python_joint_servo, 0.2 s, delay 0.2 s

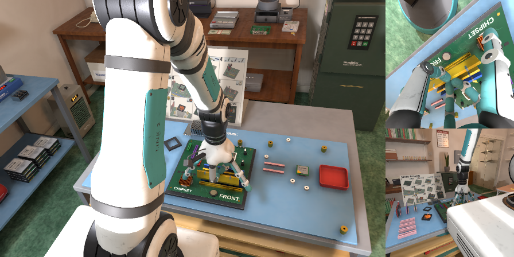R joints 5 22 130 -1 30 -3, 447 -33 90, -3 -1 -100, 100 -1 -3, 5, tips 0 -10 132, 96 -31 142, 7 9 134, -6 9 133, -100 -32 140. Torso joints 751. Base. Camera -115 -197 792, 70 28 -65, 29 -95 -10
arm.servo_j([0.080, 0.391, 2.261, -0.015, 0.521, -0.055])
arm.gripper.move(0.005)
arm.move_thumb(0.000, -0.010, 0.132)
arm.move_index(0.096, -0.031, 0.142)
arm.move_middle(0.007, 0.009, 0.134)
arm.move_ring(-0.006, 0.009, 0.133)
arm.move_little(-0.100, -0.032, 0.140)
torso.move(0.751)
base.move(0.000, 0.000, 0.000)

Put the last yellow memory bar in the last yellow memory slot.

arm.servo_j([0.087, 0.426, 2.256, -0.034, 0.488, -0.046])
arm.gripper.move(0.000)
arm.move_thumb(0.000, -0.002, 0.126)
arm.move_index(0.096, -0.031, 0.143)
arm.move_middle(0.001, 0.002, 0.126)
arm.move_ring(-0.001, 0.000, 0.126)
